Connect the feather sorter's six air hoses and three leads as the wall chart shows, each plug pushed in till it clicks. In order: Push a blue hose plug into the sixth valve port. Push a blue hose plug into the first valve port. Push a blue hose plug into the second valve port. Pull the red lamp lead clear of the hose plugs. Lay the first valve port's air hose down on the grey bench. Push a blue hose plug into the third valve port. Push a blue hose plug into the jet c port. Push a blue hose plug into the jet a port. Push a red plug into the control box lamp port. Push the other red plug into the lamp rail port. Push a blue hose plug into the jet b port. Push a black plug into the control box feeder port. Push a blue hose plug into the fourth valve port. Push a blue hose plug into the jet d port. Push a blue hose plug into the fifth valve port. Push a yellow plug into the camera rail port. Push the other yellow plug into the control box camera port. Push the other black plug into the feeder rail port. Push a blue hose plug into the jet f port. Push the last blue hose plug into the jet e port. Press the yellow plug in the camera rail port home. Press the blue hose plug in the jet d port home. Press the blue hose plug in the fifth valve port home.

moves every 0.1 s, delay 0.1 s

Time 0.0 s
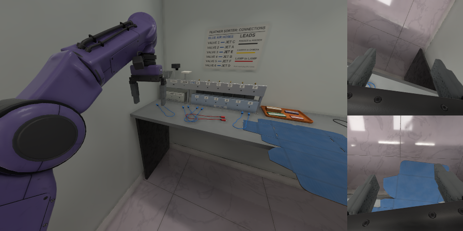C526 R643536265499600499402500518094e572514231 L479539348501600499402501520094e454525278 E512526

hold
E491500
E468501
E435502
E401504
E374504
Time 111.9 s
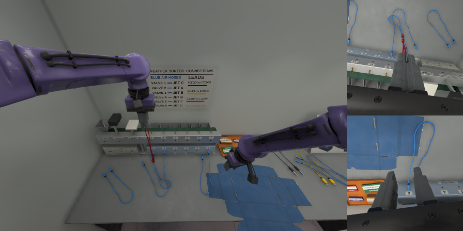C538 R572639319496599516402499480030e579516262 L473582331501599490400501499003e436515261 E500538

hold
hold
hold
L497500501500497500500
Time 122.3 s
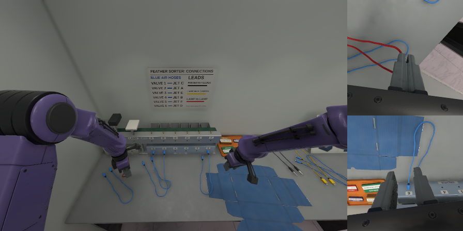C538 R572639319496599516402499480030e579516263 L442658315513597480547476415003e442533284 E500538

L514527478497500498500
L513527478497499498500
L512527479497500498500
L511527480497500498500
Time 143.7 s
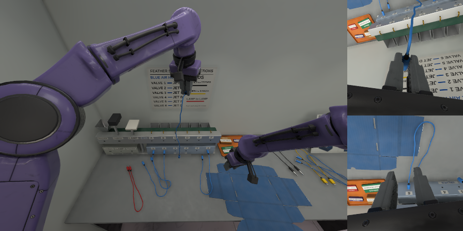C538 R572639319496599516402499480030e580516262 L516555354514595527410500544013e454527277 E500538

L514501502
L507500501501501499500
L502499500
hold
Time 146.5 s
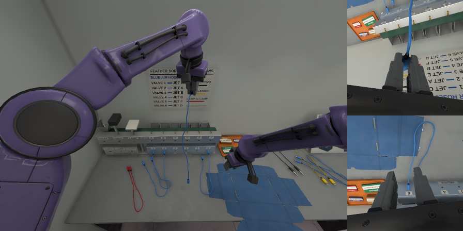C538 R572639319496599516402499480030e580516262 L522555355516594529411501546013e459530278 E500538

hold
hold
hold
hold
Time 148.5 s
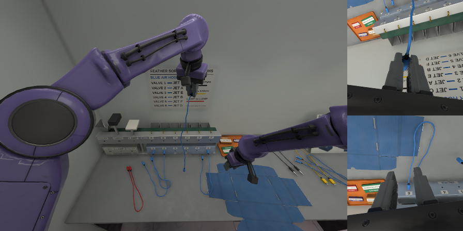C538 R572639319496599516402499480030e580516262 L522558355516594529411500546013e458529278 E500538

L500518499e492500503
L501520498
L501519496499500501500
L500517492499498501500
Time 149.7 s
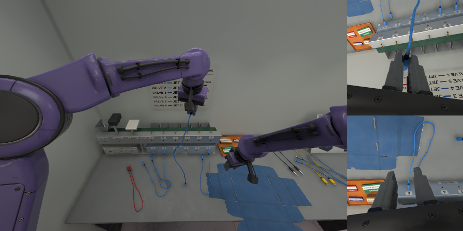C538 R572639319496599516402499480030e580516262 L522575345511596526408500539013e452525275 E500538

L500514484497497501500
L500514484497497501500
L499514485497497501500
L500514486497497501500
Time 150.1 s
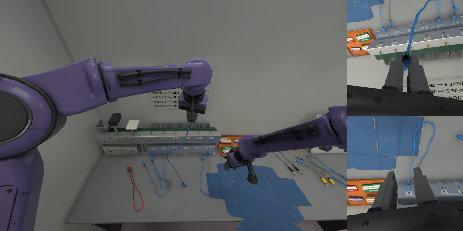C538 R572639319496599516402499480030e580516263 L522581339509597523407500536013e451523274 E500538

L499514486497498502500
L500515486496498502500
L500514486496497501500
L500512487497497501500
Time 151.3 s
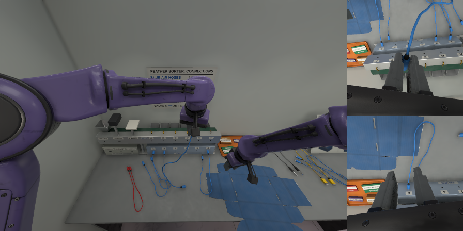C538 R572639319496599516402499480030e580516263 L522590330505599515405500530013e452522272 E500538

hold
hold
hold
hold
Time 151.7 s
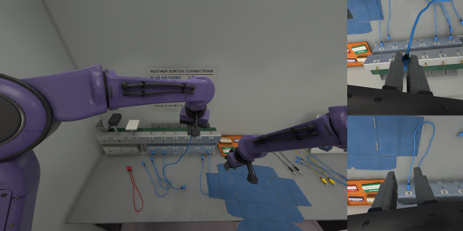C538 R572639319496599516402499480030e580516263 L522590330505599515405500530013e452522272 E500538

hold
Le496503504
Le492507509
Le490510513
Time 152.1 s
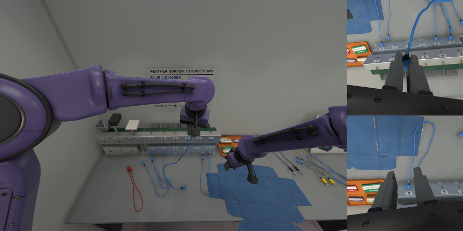C538 R572639319496599516402499480030e580516263 L522590330505599515405500530013e451522272 E500538

L497502497500499500500
L494505493e490501504
L490510486499497501500
L486514481498496501500
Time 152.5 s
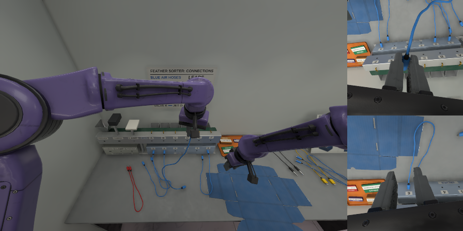C538 R572639319496599516402499480030e580516262 L521591328505599516404500529013e448524275 E500538

L482518478498495501500
L480521477498495500500
L479524478498494500500
L478526480498494500500
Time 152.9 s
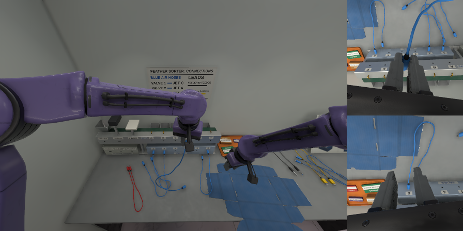C538 R572639319496599516402499480030e580516263 L514598320504599514403500523013e443522272 E500538

L479529484499494501500e488498497
L480531486499495501500
L481533489499495500500
L481534492500495500500
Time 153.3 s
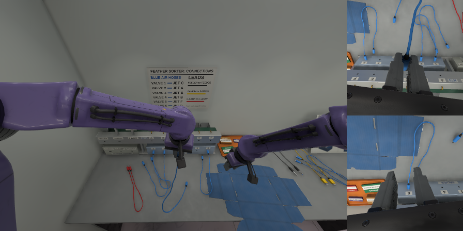C538 R572639319496599516402499480030e580516263 L507609314502599513401500516013e438521271 E500538

L481535496501495500500
L482535500503496500500e501503504
L483535504504496500500
L485536508505497499500
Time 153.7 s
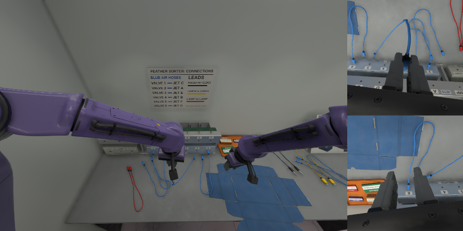C538 R572639319496599516402499480030e580516263 L500622313501599515401500510013e438521271 E500538

L486536511505497499500
L488536512506497499500
L490535513506497500500e522507507
L492535514506497500500
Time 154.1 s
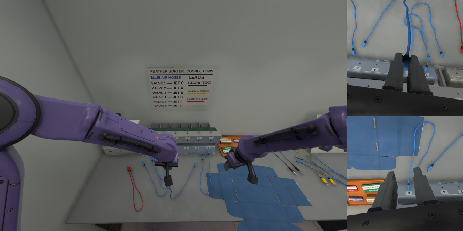C538 R572639319496599516402500480030e580516262 L495636317501598521400500506013e442523274 E500538

L496533517505498500500
L499532519505498500500
L502531521505498500500
L505530523506498499500e532519510
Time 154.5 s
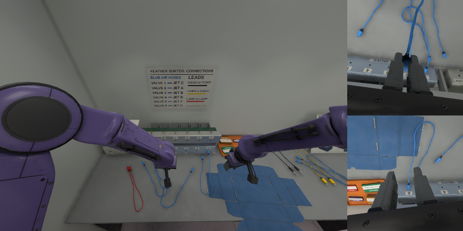C538 R572639319496599516402500480030e580516262 L493648323500596527400500503013e452527278 E500538

L508528525505498499500e524524514
L511527526505498500500e514528519
L512526528505499500500e505533522
L514526528505499500500e498536524
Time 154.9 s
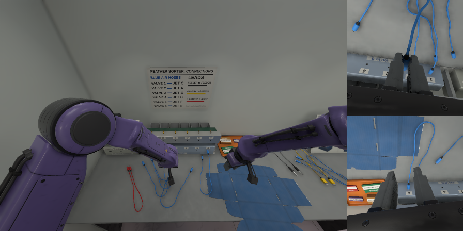C538 R572639319496599516402499480030e580516263 L496659332500595532400499500013e460536283 E500538

L514522527504499499500e495535522
L513517524504499500500e494531518
L511511519
L509507515
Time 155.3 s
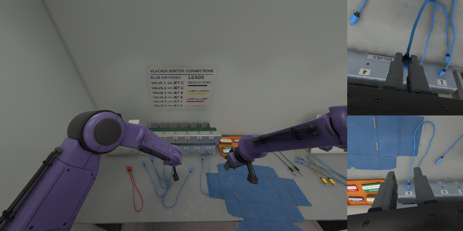C538 R572639319496599516402499480030e580516262 L501667341499593536400499499013e459548291 E500538

L506504509
L503501505501500499500
L501500501
hold
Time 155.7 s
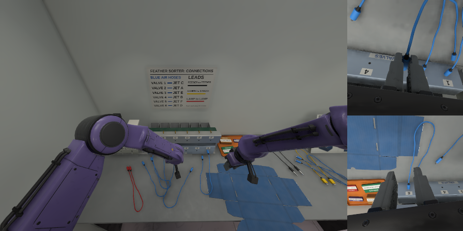C538 R572639319496599516402499480030e580516262 L502668344499593538400500499013e459553293 E500538

hold
L500503501
L500507503
L501512505e500513505
L502514508501500500500e496519508
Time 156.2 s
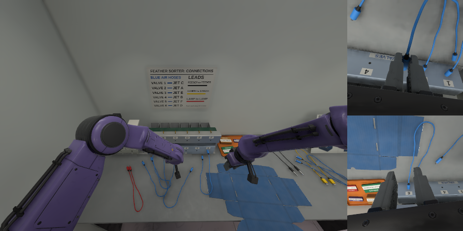C538 R572639319496599516402499480030e580516262 L503669345500593538400500499013e460554293 E500538

L503517510e493524510
L503519512
L502519514
L501517515
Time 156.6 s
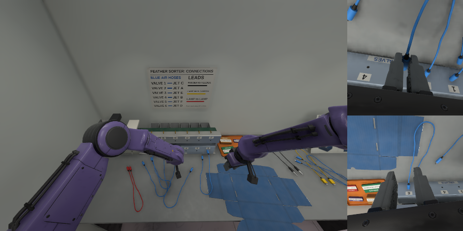C538 R572640319496599516402499480030e580516263 L504675348500592538400500499013e458562296 E500538

L502515516
L503514516
L503513517
L502512519
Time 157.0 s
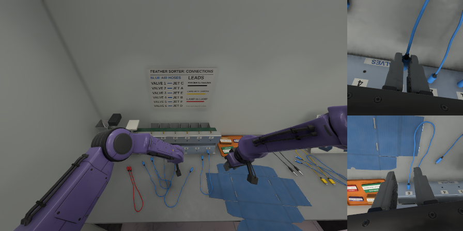C538 R572640319496599516402499480030e580516263 L504682354500592538400500499013e459570298 E500538

L502509521
L501506521
L501502519e497519501
L500500516
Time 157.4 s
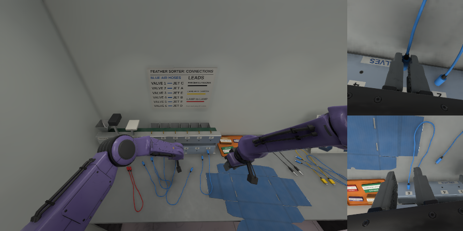C538 R572640319496599516402499480030e580516263 L505685361500592538400500499013e459579298 E500538

L500500513
L499500510
L500500505501501500500
hold
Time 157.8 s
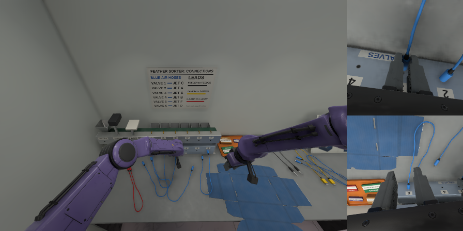C538 R572639319496599516402499480030e580516263 L505685366500592538400500499013e458583298 E500538

hold
hold
L500499501
hold
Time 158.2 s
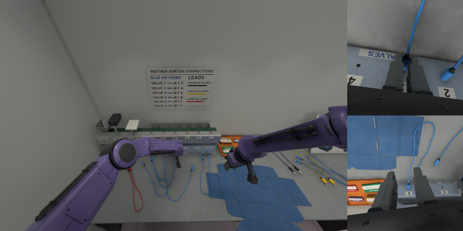C538 R572639319496599516402499480030e580516263 L505685367500592539400500500013e458583298 E500538

L499499502
L499499502
hold
hold
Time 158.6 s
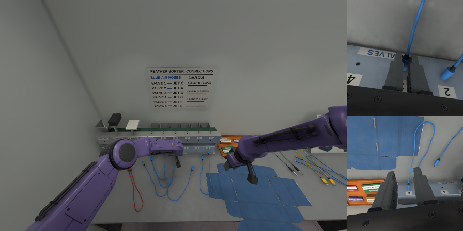C538 R572639319496599516402499480030e580516263 L504685368500592539400500500013e458584298 E500538

hold
L500500502
L500500503
L500500504
L500501504
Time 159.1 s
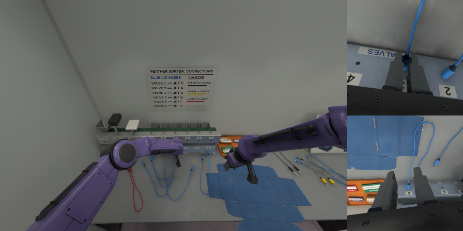C538 R572639319496599516402499480030e580516263 L505685368500592539400500500013e458584298 E500538

L500500505
L500500506
L500500506
L500500506
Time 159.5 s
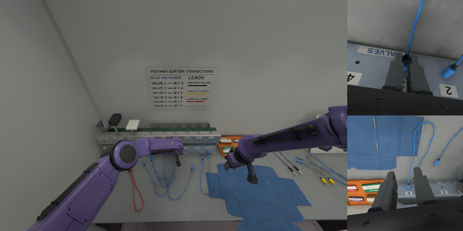C538 R572639319496599516402499480030e580516263 L505685369500592538400500500013e459585298 E500538

L500500506
hold
hold
L499501507
L499501508
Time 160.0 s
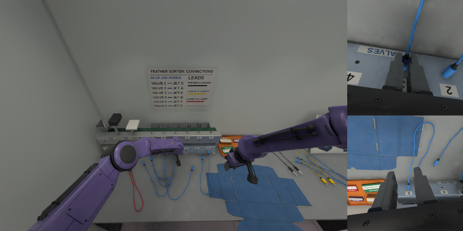C538 R572639319496599516402500480030e580516263 L505685370500592538400500500013e459586298 E500538

L499501509
L500500508
L500501507
L500501508
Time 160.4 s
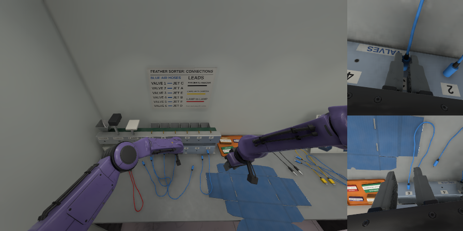C538 R572639319496599516402499480030e580516263 L504685371500592538400500500013e459587298 E500538

L499501509
L499500510
hold
hold
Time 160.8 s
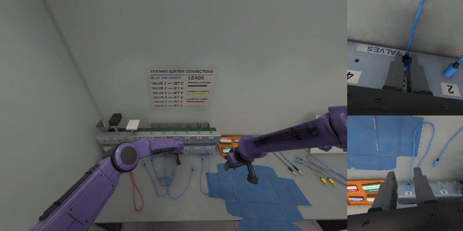C538 R572639319496599516402500480030e580516264 L505685371500593538400500500013e459588299 E500538

L499501508
L499501506
L499502504
L499502503
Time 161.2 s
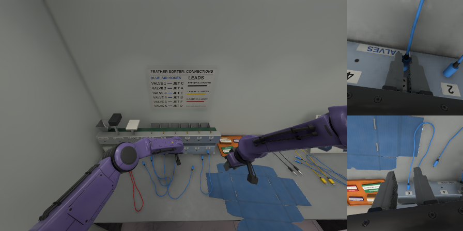C538 R572639319496599516402500480030e580516264 L505685371500593538400500500013e459587299 E500538

L500502501
L500501500
L500501499
hold
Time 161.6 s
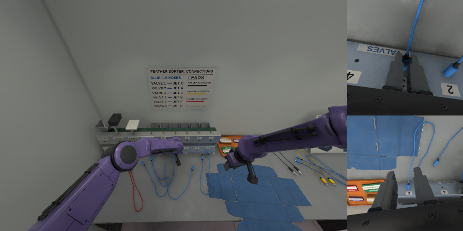C538 R572639319496599516402499480030e580516263 L504685370500592539400500500013e459586298 E500538

hold
hold
L500501500
L500502500500500500517
hold
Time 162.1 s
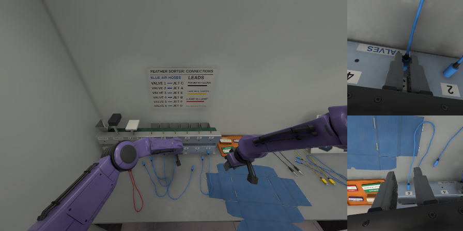C538 R572639319496599516402499480030e580516263 L504685370500592539400500500013e459585298 E500538

hold
hold
L500501500499500500500
hold
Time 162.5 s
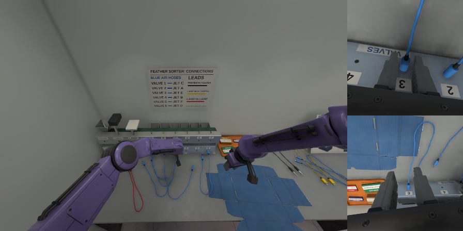C538 R572639319496599516402499480030e580516263 L505685370500592539400500500030e459586298 E500538

hold
L500495497
L500489495
L500481492
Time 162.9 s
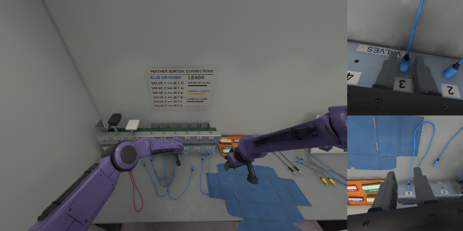C538 R572639319496599516402499480030e580516263 L505685370500592539400500500030e459585298 E500538

L498478489e491472502
L489480484499498500500
L478486481498497500500
L469491481498496500500
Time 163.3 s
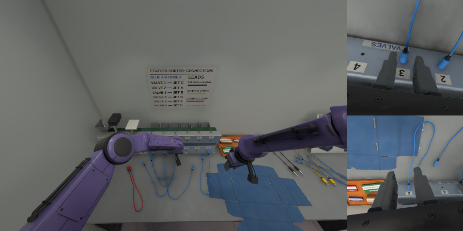C538 R572639319496599516402499480030e580516262 L504677366500592539400500499030e456575298 E500538

L466495483498495500500e479476501
L463498486498494500500
L462500489498492500503
L462506493498490500500
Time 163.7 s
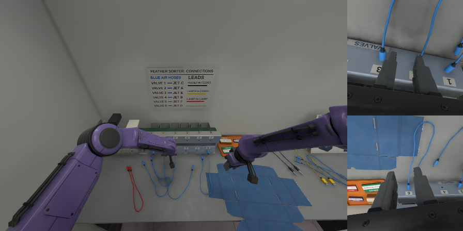C538 R572640319496599516402499480030e580516263 L492675360498593537400500493030e449566299 E500538

L465510498499487500492
L471515501500486500500
L477516503500487500493
L483514504500490500500
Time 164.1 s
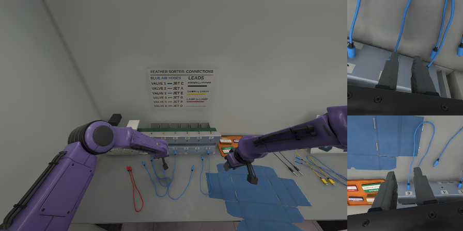C538 R572640319496599516402499480030e580516263 L479679358493593535402501479025e446565299 E500538

L487510504500493500500e496510502
L493505503500496500500
hold
hold
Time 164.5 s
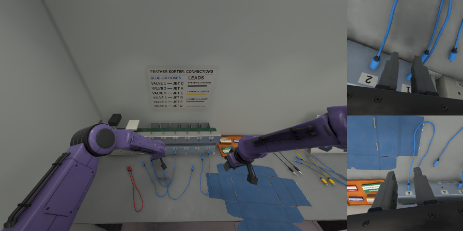C538 R572640319496599516402499480030e580516263 L474683359489593534405501469024e445568299 E500538

hold
L498498500
L495495500500501500500
L490493501500502501500
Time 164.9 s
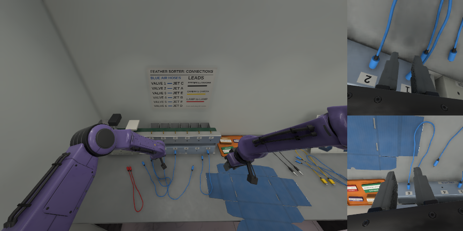C538 R572640319496599516402499480030e580516263 L473683359489593534405501469024e444568299 E500538

L487492501
L484493501500502500500
L481494502
L479498500500501500500
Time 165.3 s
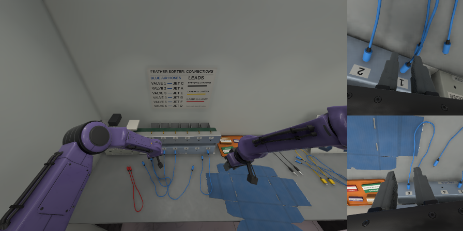C538 R572640319496599516402499480030e580516263 L469680360490593535404500471024e442565299 E500538

L478501499
L478502499e486499499
L479503500500500500503
L482507500
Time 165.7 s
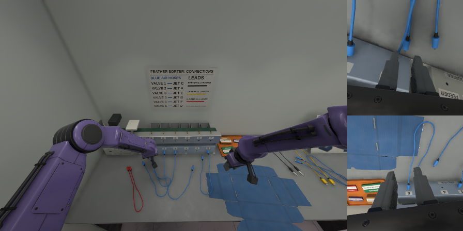C538 R572640319496599516402499480030e580516263 L461680360490593535404500471024e437563298 E500538

L486512501500500500495
L492517502
L496519503
L499520502
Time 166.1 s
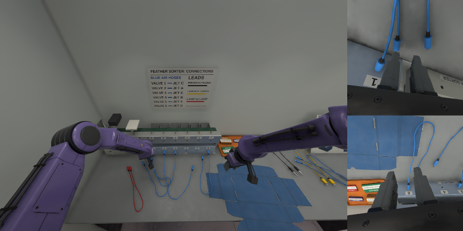C538 R572639319496599516402499480030e580516263 L456684360490593535404500471021e435566299 E500538

L501518502
L506512502
L511506502
L512502502e505506501
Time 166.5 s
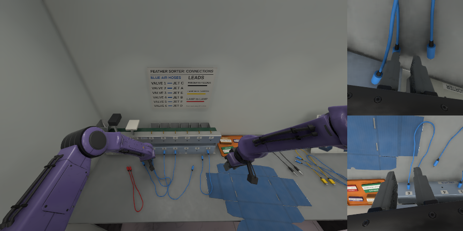C538 R572639319496599516402499480030e580516263 L457690361490593535404500471021e437571300 E500538

L509501501
L505500501
hold
hold
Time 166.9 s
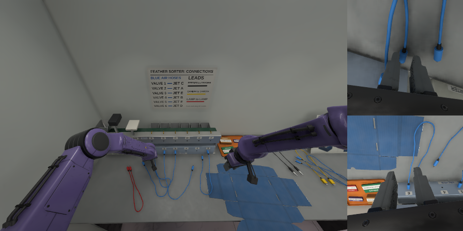C538 R572640319496599516402499480030e580516263 L460691361490593535404500471021e438573300 E500538

hold
L502501501
L502503502
L502506503
L501508504
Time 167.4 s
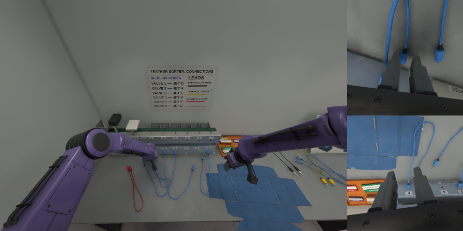C538 R572640319496599516402500480030e580516263 L460691362490593535404500471021e438574300 E500538

L501509505
L501509505
L502508505
L501506505500500500480
